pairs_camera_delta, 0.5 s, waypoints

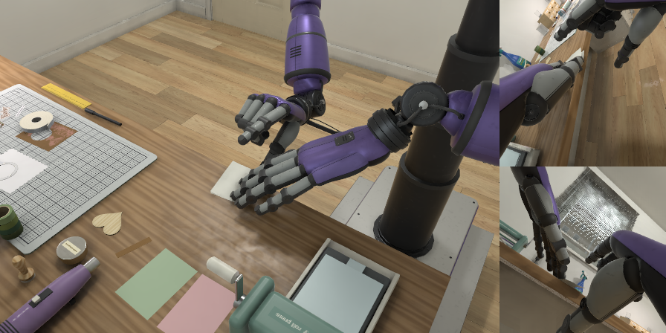R 9 -19 1042, -54 78 -32, -20 -49 -85, 122, tips 27 -19 216, 27 182 217, 10 77 130, -17 70 116, -37 68 105. L 151 100 967, -10 84 54, 99 11 0, 51, tips 97 -182 130, 47 -251 169, 8 -266 181, -31 -253 170, -69 -212 153. Camera 1438, 1 -74 -67

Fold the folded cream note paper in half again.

R: position x=+0 y=+0 z=+0 rotation rx=+0.0 ry=+0.1 rz=-0.1 grip=-1 thumb thumb_x=+0 thumb_y=+0 thumb_z=+0 index index_x=+0 index_y=+0 index_z=+0 middle middle_x=+0 middle_y=+0 middle_z=+0 ring ring_x=+0 ring_y=+0 ring_z=+0 little little_x=+1 little_y=+0 little_z=+0 | L: position x=+0 y=+10 z=-4 rotation rx=-0.1 ry=+7.0 rz=+1.3 grip=-2 thumb thumb_x=+1 thumb_y=+0 thumb_z=+0 index index_x=+0 index_y=-1 index_z=+0 middle middle_x=+5 middle_y=+5 middle_z=+5 ring ring_x=+0 ring_y=+0 ring_z=+0 little little_x=-1 little_y=-3 little_z=-4
